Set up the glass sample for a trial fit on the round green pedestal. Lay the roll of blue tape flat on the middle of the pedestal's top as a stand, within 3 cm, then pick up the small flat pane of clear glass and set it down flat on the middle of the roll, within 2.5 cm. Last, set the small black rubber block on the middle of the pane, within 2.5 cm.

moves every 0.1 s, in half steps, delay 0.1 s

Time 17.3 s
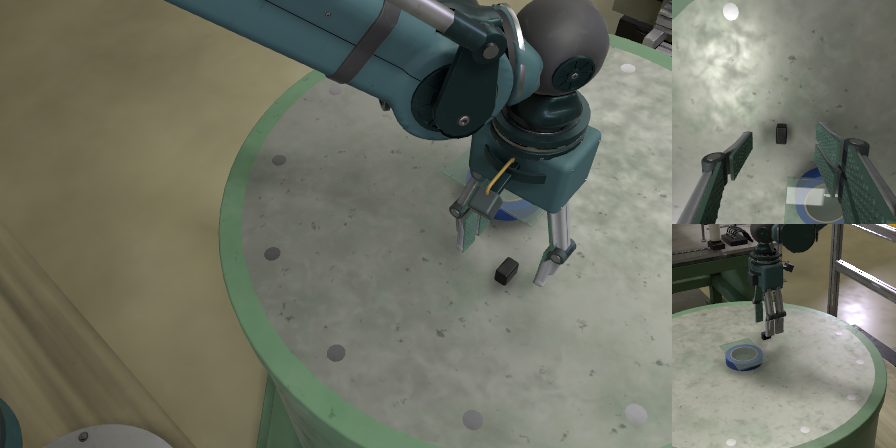C553 R538661362500600500426500568090e410496341

R504536495500504500460
R501530498500502500460
R498520499500500500476
R498510499
hold
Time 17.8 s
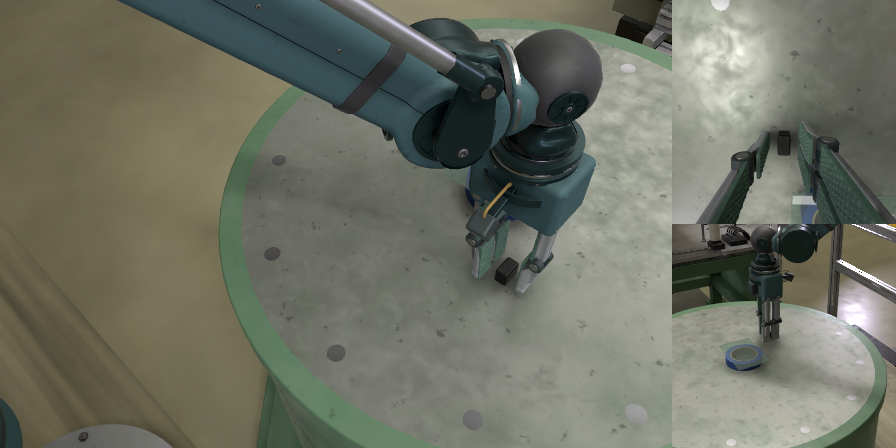C553 R539668361500600500428500569042e414500341

hold
R500500500500500500465
hold
hold
hold
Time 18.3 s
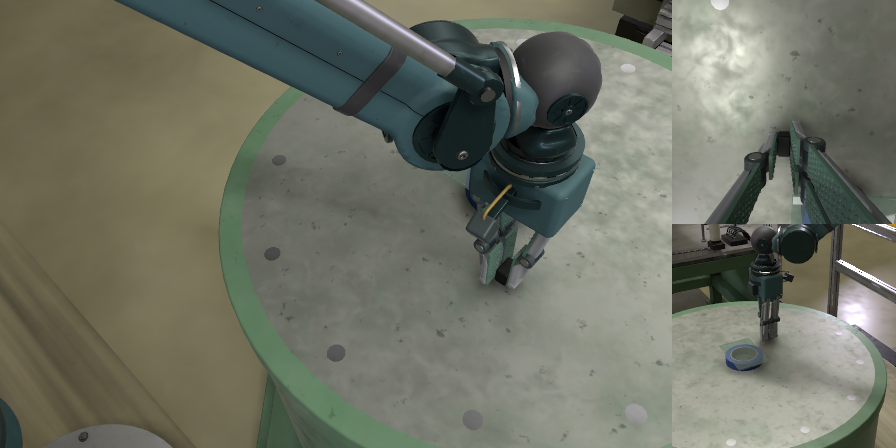C553 R539669361500600500428500569017e415500341

hold
hold
R500484500
R502468501
R501448506
R502440517
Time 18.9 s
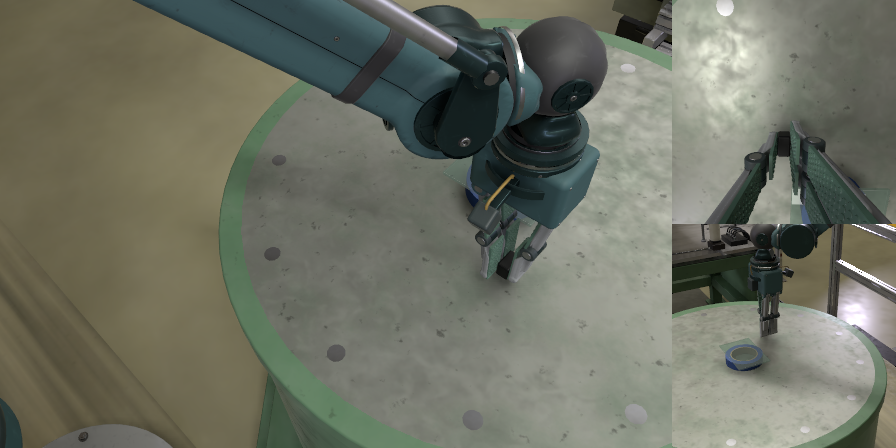C553 R539664361500600500428500569017e413499341

R505450546
R512472577
R514490594
R513498598
R513502598
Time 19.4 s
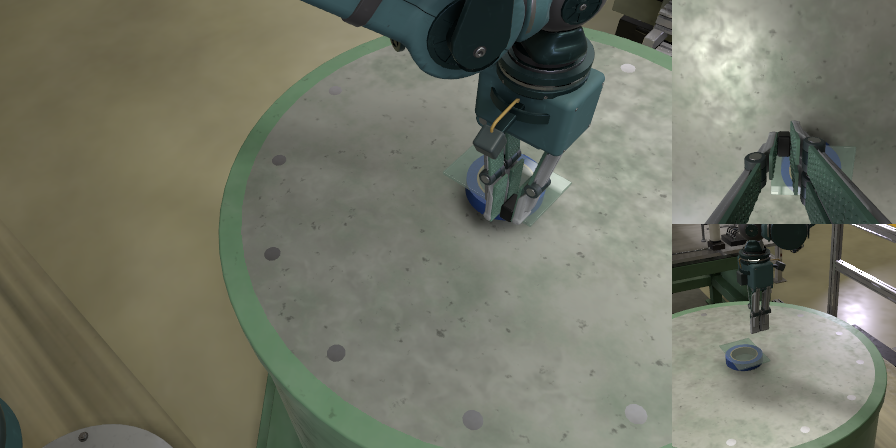C553 R541654378499600499428500569017e410497346

R511504591
R510518573
R506532548
R503532522
R502524507
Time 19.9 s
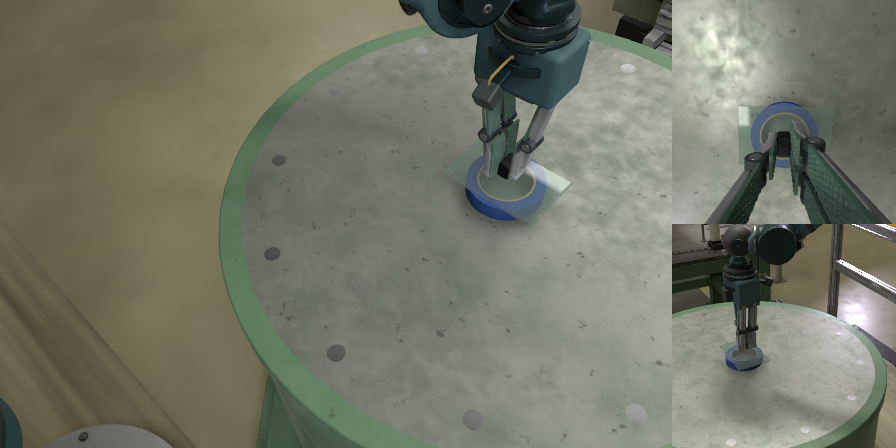C553 R544660398500600499428500569017e414504357

R500512500
hold
hold
hold
R500500500500500500528
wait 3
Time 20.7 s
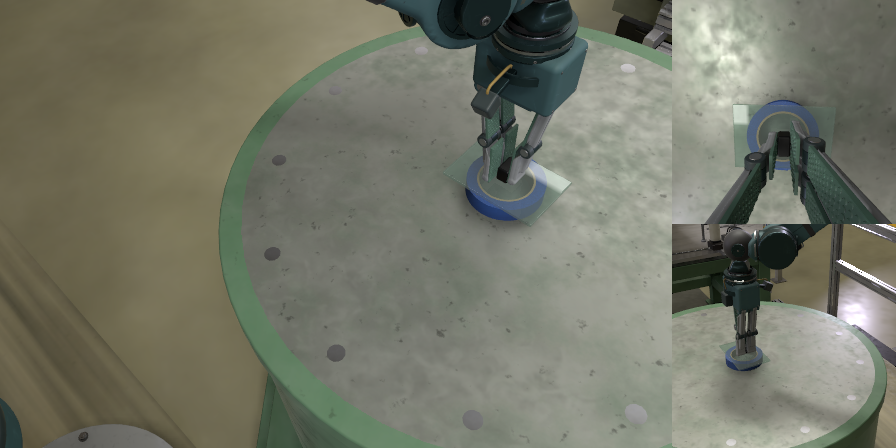C553 R544661398500600500428500569017e415504357

hold
hold
hold
hold
R500498500500500500540
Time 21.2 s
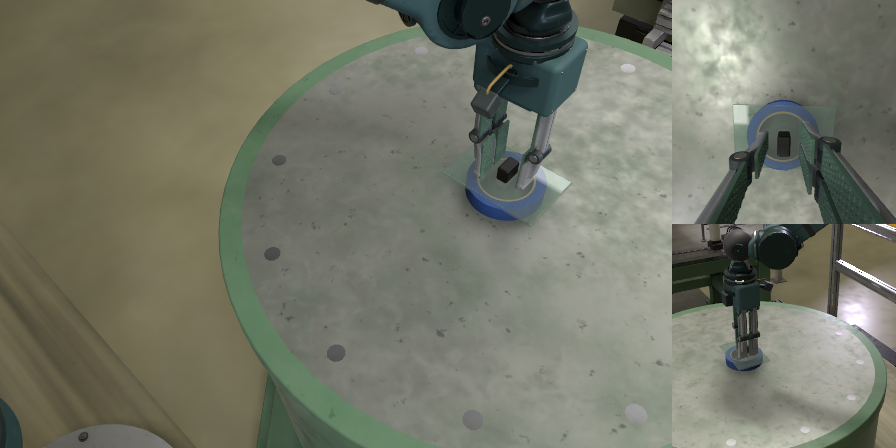C553 R544661398500600500428500569045e415504357

R500488500500500500540
R500472500500500500540
R500450500500500500540
R500434500500500500540
R500420500500500500540
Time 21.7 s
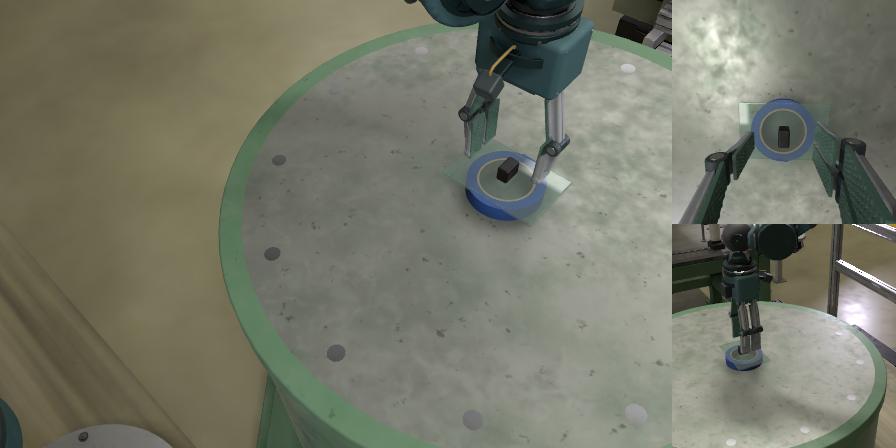C553 R544653398500600500428500569085e413502356

R500414500500500500540
R500418500500500500540
R500432500498500499538
R500450500
R500468500501500498500
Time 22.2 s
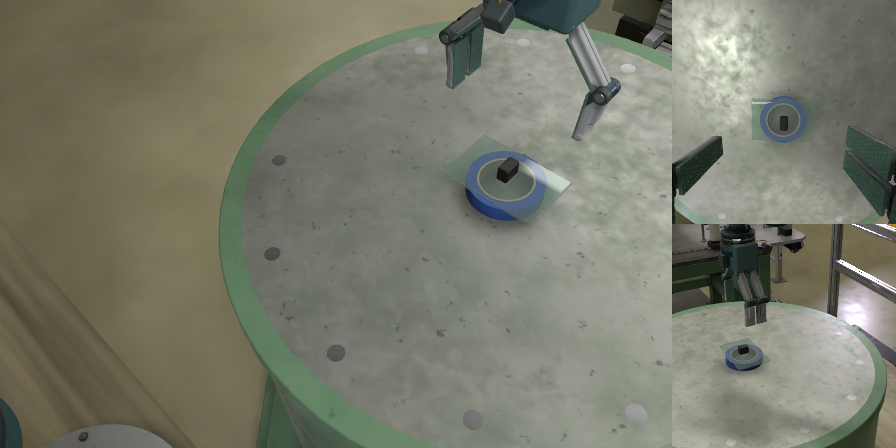C553 R544632398500600499428500569164e405494354

R501486498
hold
R502500501
hold
hold
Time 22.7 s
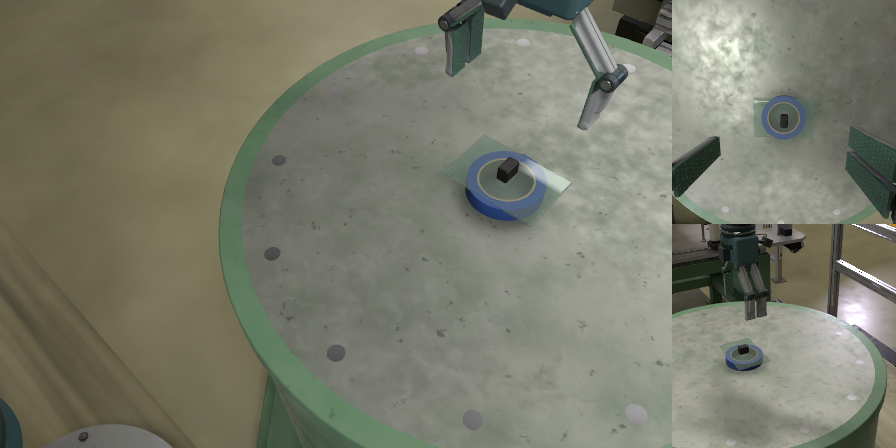C553 R544629398500600500428500569164e403493353

hold
hold
hold
hold
hold
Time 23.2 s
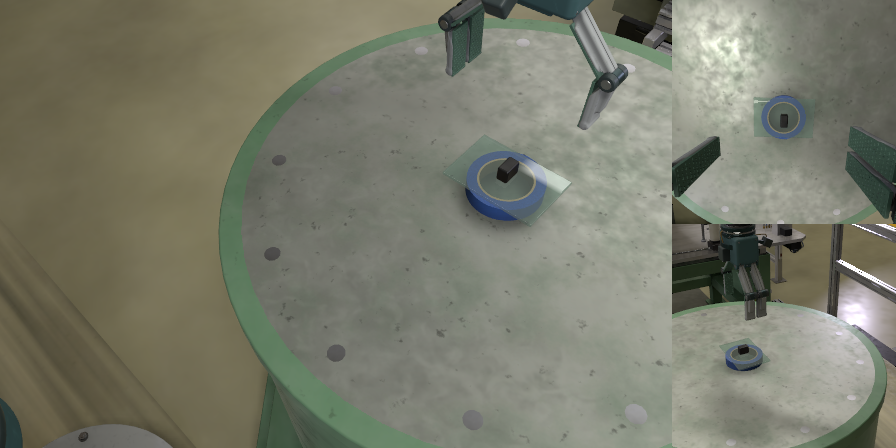C553 R544629398500600500428500569164e403493353

done
